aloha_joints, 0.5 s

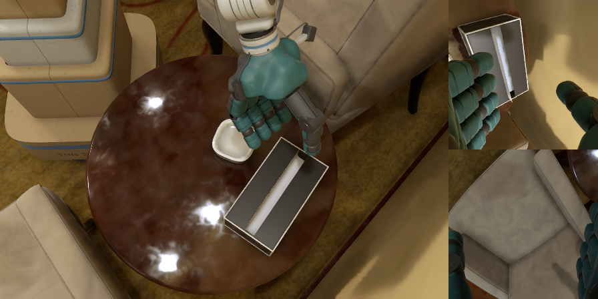R joints 80 -3 37 13 -110 -65, 678 1 981, 0 0 -100, 0 100 0, 156, tips 0 -96 181, 43 93 184, 14 93 184, -14 93 184, -43 93 184. L joints -4 59 103 35 -66 -121, 495 592 804, 48 28 -83, 58 61 54, 80, tips 0 59 181, 43 -47 184, 14 -47 184, -14 -47 184, -43 -47 184. Torso joints 478. Camera 806 474 1552, -35 1 -94, 3 100 -1
[-0.067, 1.026, 1.799, 0.612, -1.149, -2.119, 0.51, 0.000, 0.059, 0.181, 0.043, -0.047, 0.184, 0.014, -0.047, 0.184, -0.014, -0.047, 0.184, -0.043, -0.047, 0.184, 1.401, -0.046, 0.644, 0.229, -1.912, -1.136, 1.00, 0.000, -0.096, 0.181, 0.043, 0.093, 0.184, 0.014, 0.093, 0.184, -0.014, 0.093, 0.184, -0.043, 0.093, 0.184, 0.478]

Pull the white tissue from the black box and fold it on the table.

[0.290, 0.899, 1.331, 0.772, -1.475, -2.400, 0.27, 0.000, 0.038, 0.181, 0.043, -0.029, 0.184, 0.014, -0.029, 0.184, -0.014, -0.029, 0.184, -0.043, -0.029, 0.184, 1.400, -0.045, 0.648, 0.229, -1.915, -1.135, 1.00, 0.000, -0.096, 0.181, 0.043, 0.093, 0.184, 0.014, 0.093, 0.184, -0.014, 0.093, 0.184, -0.043, 0.093, 0.184, 0.478]
